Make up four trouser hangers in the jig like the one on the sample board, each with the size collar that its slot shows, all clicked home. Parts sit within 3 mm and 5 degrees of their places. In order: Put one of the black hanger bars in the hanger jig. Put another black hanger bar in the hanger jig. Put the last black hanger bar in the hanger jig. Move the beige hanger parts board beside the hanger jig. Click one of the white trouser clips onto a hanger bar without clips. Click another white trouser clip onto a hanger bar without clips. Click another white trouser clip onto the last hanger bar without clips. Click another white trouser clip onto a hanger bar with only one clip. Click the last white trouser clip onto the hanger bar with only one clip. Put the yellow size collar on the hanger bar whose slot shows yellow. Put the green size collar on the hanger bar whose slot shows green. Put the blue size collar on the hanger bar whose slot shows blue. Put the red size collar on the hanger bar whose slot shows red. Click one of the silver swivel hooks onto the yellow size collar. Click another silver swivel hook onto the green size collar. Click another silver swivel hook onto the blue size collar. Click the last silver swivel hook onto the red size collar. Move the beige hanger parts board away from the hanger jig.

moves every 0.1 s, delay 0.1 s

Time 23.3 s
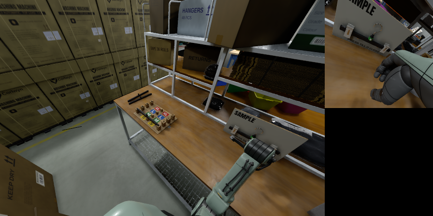C540 R615657317502600497594499534031t519531649i531581650m509581650r487549579e544665266 E552540

R523500454500504500500
R522501453499504500500
R521503452499503500500
R521503451500503500500
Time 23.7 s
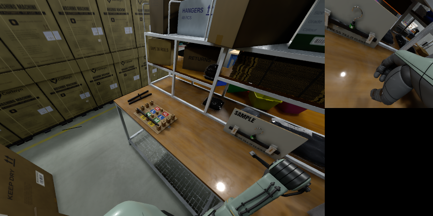C540 R625658296502600497596499528031t519531649i531581650m509581650r487549579e548665257 E552540

R522502449
R520501449499502499500
R518501451
R515502457
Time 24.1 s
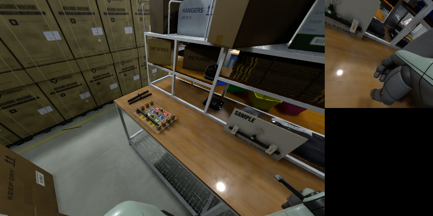C540 R634659273502600497597499526031t519531649i531581650m509581650r487549579e551665247 E552540

R511503464500501500500
R507503477
R503501491
hold
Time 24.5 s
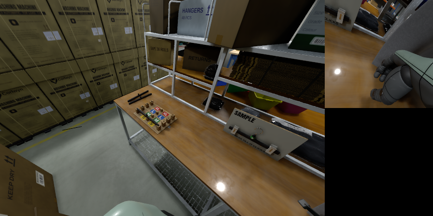C540 R638660260502600498597499525031t519531649i531581650m509581650r487549579e552665243 E552540

hold
hold
B500500501
B500500505
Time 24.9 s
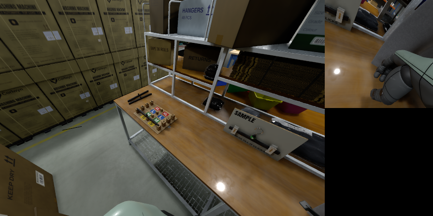C540 R638660260502600497597499525031t519531649i531581650m509581650r487549579e552665243 E552540

B500500511
B500500516
B500500521
B500500526
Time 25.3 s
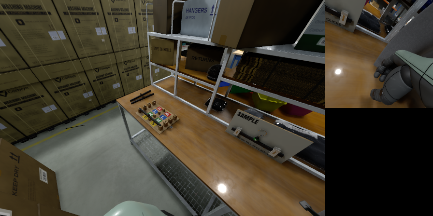C540 R638660260502600497597499525031t519531649i531581650m509581650r487549579e552665243 E552540

R499500501 B500500530
B500500535
B500500539
B500500543
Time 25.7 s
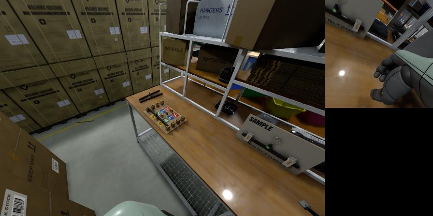C540 R638660260502600497597499525031t519531649i531581650m509581650r487549579e552665244 E552540

B500500547
B500500551
B500500554
B500500557
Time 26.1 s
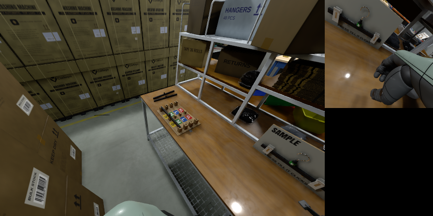C540 R638660260502600497597499525031t519531649i531581650m509581650r487549579e552665244 E552540

B500500560
B500500562
R500500501 B500500564
B500500566
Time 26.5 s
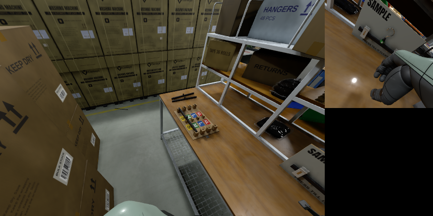C540 R638660260502600497597499525031t519531649i531581650m509581650r487549579e552665244 E552540

B500500567
B500500568
B500500569
B500500569
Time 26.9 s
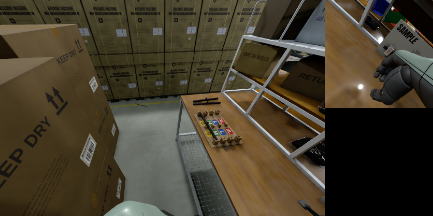C540 R638660260502600497597499525031t519531649i531581650m509581650r487549579e552665245 E552540

B500500569
B500500568
B500500567
B500500566
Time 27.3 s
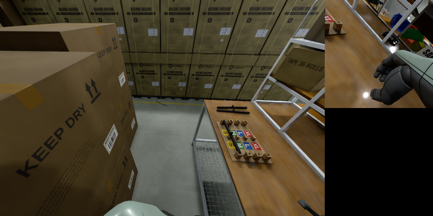C540 R638660260502600497597499525031t519531649i531581650m509581650r487549579e552665245 E552540

B500500564
B500500562
B500500559
B500500556
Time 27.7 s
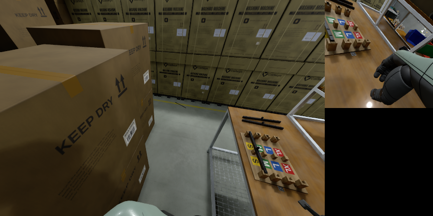C540 R638660260502600497597499525031t519531649i531581650m509581650r487549579e552665244 E552540

B500500554
B500500550
R500500499 B500500546
B500500542
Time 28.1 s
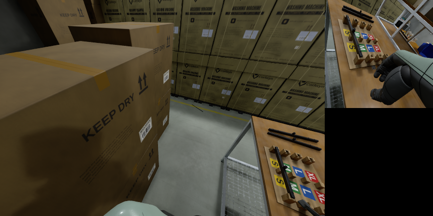C540 R638660260502600497597499525031t519531649i531581650m509581650r487549579e552665244 E552540

B500500539
B500500534
B500500529
B500500525
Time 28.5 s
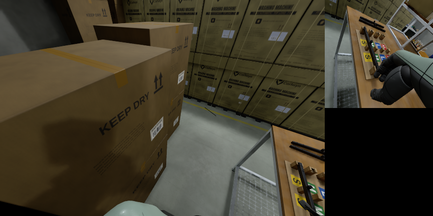C540 R638660260502600497597499525031t519531649i531581650m509581650r487549579e552665243 E552540

B500500520
R500500499 B500500514
B500500509
B500500505
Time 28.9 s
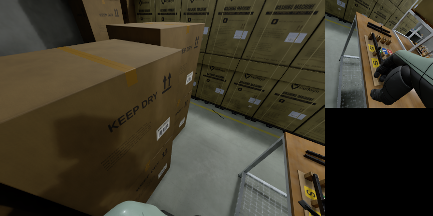C540 R638660260502600497597499525031t519531649i531581650m509581650r487549579e552665243 E552540

B502500502
B506500502
R501500500 B512500504
B518500507
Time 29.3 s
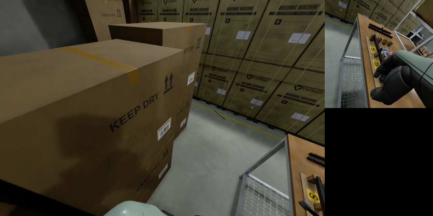C540 R638660260502600497597499525031t519531649i531581650m509581650r487549579e553665244 E552540

B524500510
B529500512
R500500501 B533500514
B538501517
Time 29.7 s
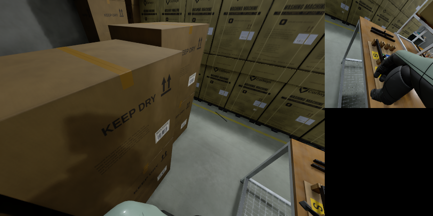C540 R638660260502600497597499525031t519531649i531581650m509581650r487549579e554665244 E552540

B543501519
B547501518
B551501520
B554501522
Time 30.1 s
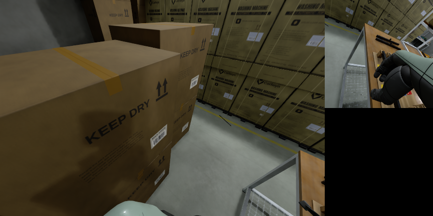C540 R638660260502600497597499525031t519531649i531581650m509581650r487549579e554665245 E552540

R500500501 B557501523
B560501524
B562502526
B562502526
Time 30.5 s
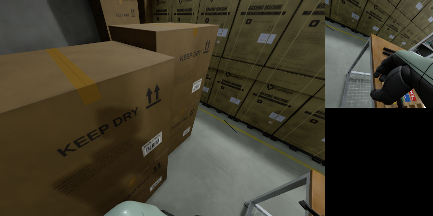C540 R638660260502600497597499525031t519531649i531581650m509581650r487549579e555665246 E552540

B563502525
B564501525
B564501525
B564502527
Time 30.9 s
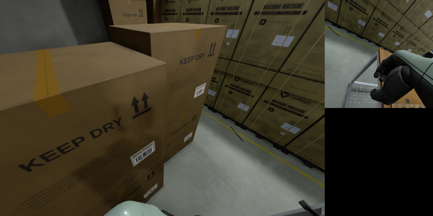C540 R638660260502600497597499525031t519531649i531581650m509581650r487549579e555665246 E552540

B563502527
B560501523
B558501522
B556501524
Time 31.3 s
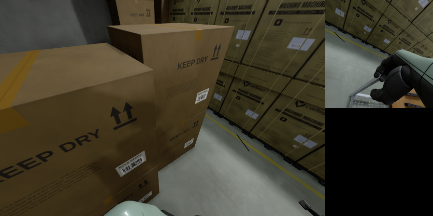C540 R638660260502600497597499525031t519531649i531581650m509581650r487549579e554665245 E552540

B553501522
B549501520
B545501519
B541501517
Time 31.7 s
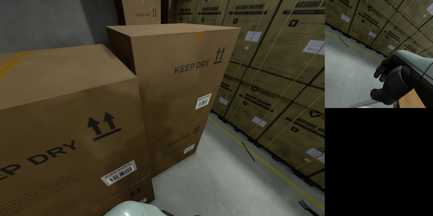C540 R638660260502600497597499525031t519531649i531581650m509581650r487549579e553665244 E552540

R499499498 B536501514
B531501512
B526501510
B521501508
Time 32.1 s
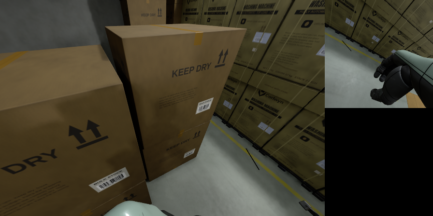C540 R638660259502600497597499525031t519531649i531581650m509581650r487549579e553665243 E552540

B515500505
B510500503
hold
hold
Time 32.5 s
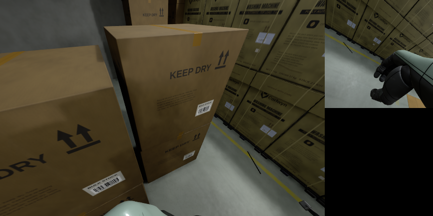C540 R638660259502600497597499525031t519531649i531581650m509581650r487549579e552665242 E552540

hold
hold
hold
hold
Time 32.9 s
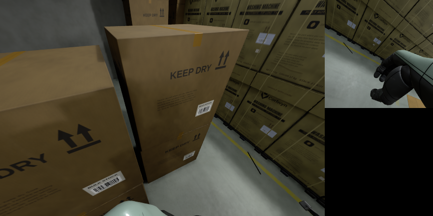C540 R638660259502600497597499525031t519531649i531581650m509581650r487549579e552665243 E552540

hold
hold
E496500
E482501
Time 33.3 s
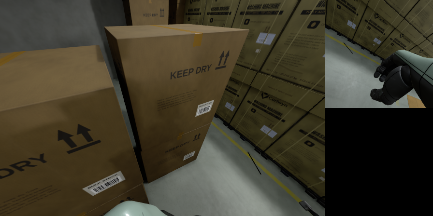C540 R638660260502600497597499525031t519531649i531581650m509581650r487549579e552665243 E552540

E460502
E434504
E408506
E384507
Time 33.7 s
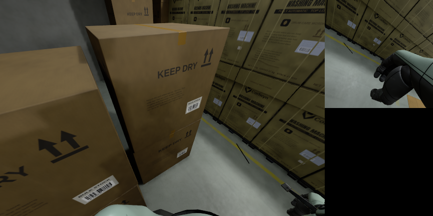C540 R630659286503600498590499543031t519531649i531581650m509581650r487549579e549665253 E541541

E363508
E347509
E335510
E329511
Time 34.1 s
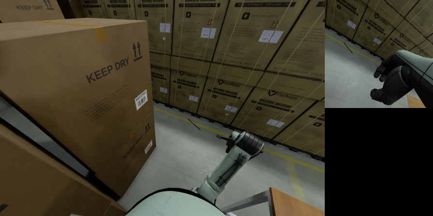C542 R575659353504600499549499587031t519531649i531581650m509581650r487549579e528664279 E506543

E328511
E333511
E343510
E357509
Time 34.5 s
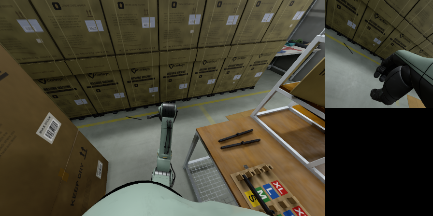C545 R472658374503600502476499597031t519531649i531581650m509581650r487549579e487663288 E463545

E377508
E400506
E426504
E454503
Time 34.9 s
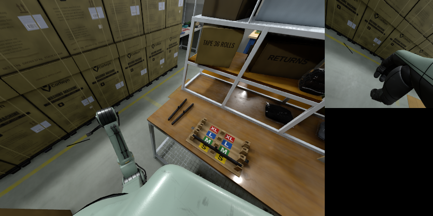C547 R403657342501600503430499572031t519531649i531581650m509581650r487549579e461663275 E432547

hold
hold
hold
hold
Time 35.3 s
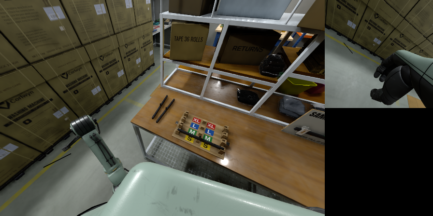C548 R391657330501600503422499563031t519531649i531581650m509581650r487549579e456662271 E425548

hold
hold
R508497506
R517495514
R527496520
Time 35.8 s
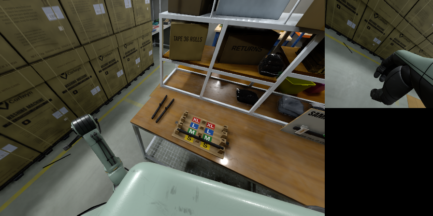C548 R395656333501600503422499563031t519531649i531581650m509581650r487549579e457662273 E425548

R534497524
R539497526500499500500
R542497526
R542498526500499500500
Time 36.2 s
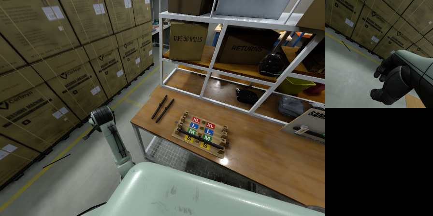C548 R412655344501600503422498562031t519531649i531581650m509581650r487549579e464661279 E425548

R542499527500498500500
R541500528
R540501529500499499500
R540502529500498499500
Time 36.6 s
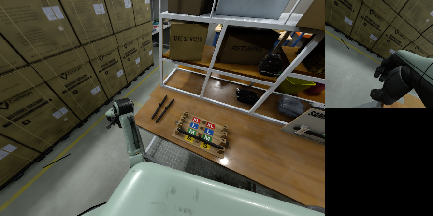C548 R430655356500600503420498560031t519531649i531581650m509581650r487549579e473660286 E425548

R541501530
R542501530500499500500
R541502530500499500500
R542503530500499500500
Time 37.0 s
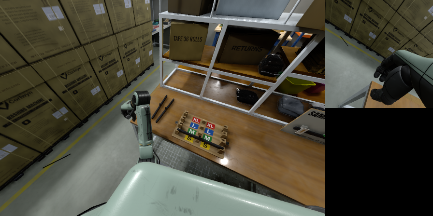C548 R449656369500600503419499558031t519531649i531581650m509581650r487549579e482655294 E425548

R543503530500499500500
R543504531501498500500
R542505531
R543506530500499499500
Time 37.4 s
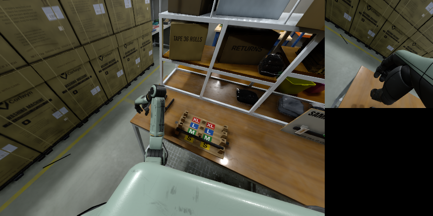C548 R468658383499600502417498556031t519531649i531581650m509581650r487549579e491649302 E425548

R543505529500499499500
R542506528501499500500
R542508528501499500500
R541509527501499499500
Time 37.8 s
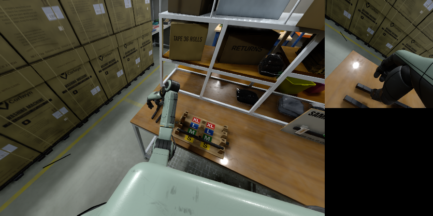C548 R488661396499600502416498554031t519531649i531581650m509581650r487549579e501640310 E425548

R538509526501499499500
R533513524
R527517520
R516519512
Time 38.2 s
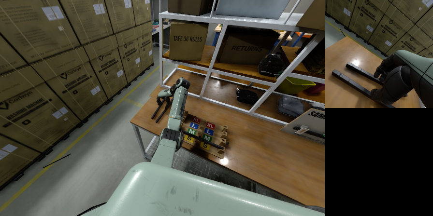C548 R503667406499600502415499553031t519531649i531581650m509581650r487549579e509630316 E425548

R506517505
R501510501
hold
hold
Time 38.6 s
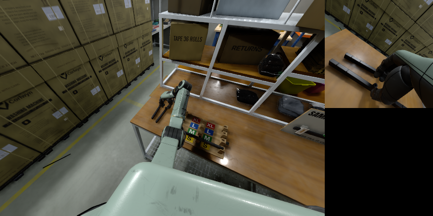C548 R505672408500600502415499553031t519531649i531581650m509581650r487549579e510629317 E425548

R499508500t500502500i500496500m500498500
R499517501t500506500i500493500m500494500
R499521501i500493500
R500519501t500505500i499493500m500494500
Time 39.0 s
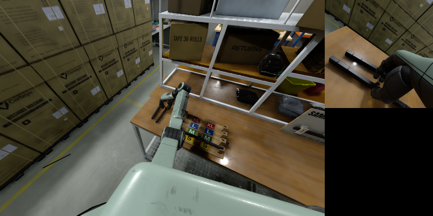C548 R505678408500600502415499553021t519536649i531575651m509576650r487549579e509630316 E425548

R500511501t500505500i499493500m500494500
R500503500t500504500i500493500m500494500
Rt500505500i500493500m500494500
Rt500501500i500497499m500494500
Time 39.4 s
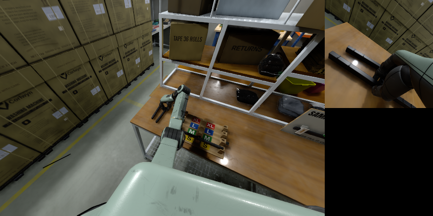C548 R505681408500600503415499553010t519540649i531568651m509569650r487549579e509630316 E425548

Rm500494500
Rt501507498i499494498m499498498
Rt501515496i499491498m499496497r500500497
Rt502522493i498489497m499493495
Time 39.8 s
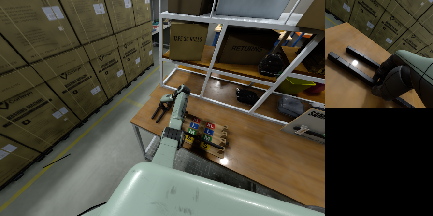C548 R505681408500600503415499553008t519539649i531566651m508567650r487549579e509630316 E425548

R500498500t502522493i498489496m499492496r500500496
R500490500t502522493i497488496m499491496r500500497
R502479500r500500497
R508469496500502500500r500500497
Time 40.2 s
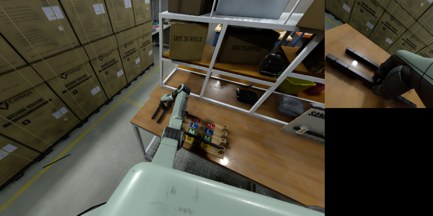C548 R505676408500600503415499553007t519541649i531565651m508567650r487549574e510630316 E425548

R517464491500506500500
R525470487500511500500r500501497
R530479485500515500500
R529486486500517500500r500501497
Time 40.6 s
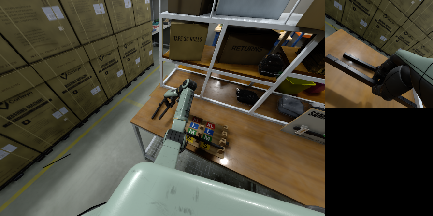C548 R515663403501600504425498566007t519541649i531565651m508567650r487550571e514634312 E425548

R527488487499518500500
R526490488499518499500i497488495r500501498
R526491489500518499500
R525492490500518499500
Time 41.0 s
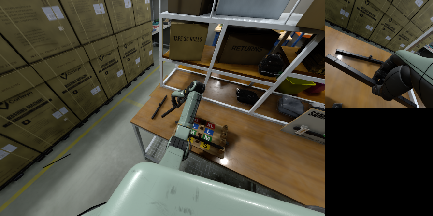C548 R527658398502600503446498584007t518541649i531565651m508567650r487551568e517639306 E425548

R525493490500518499500
R525494489500517500500
R525495488499517500500
R525495489499518499500
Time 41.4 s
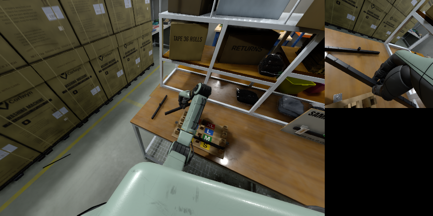C548 R538656394503600502472499596007t518541649i531565651m508567650r487551568e519642301 E425548

R525495489500518499500
R526496488500517499500
R526497488500517499500
R526497488500518499500
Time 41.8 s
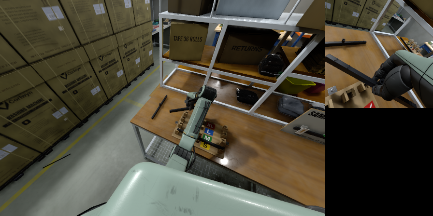C548 R550654389504600501499499600007t518541649i531565651m508567650r487551568e520645297 E425548

R526497488500518499500
R525498488500518499500
R525500488500518499500
R528502488500517499500
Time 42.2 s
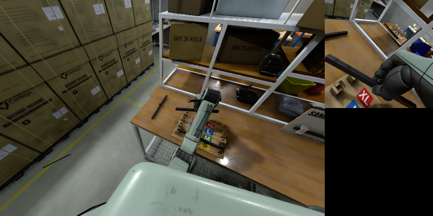C548 R561653384505600500527498596006t518541649i531565651m508567650r487551568e522647294 E425548

R530505487499517499500
R530512486499514499500
R528519487500510499500
R517521491500505499500
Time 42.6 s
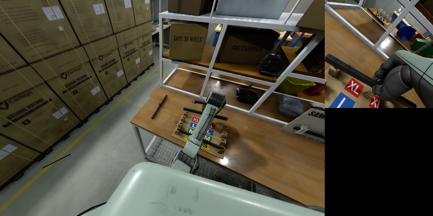C548 R575659378505600499547499588006t518541649i531565651m508567650r487551568e523648291 E425548

R507518496500502499500
R501511499
hold
hold
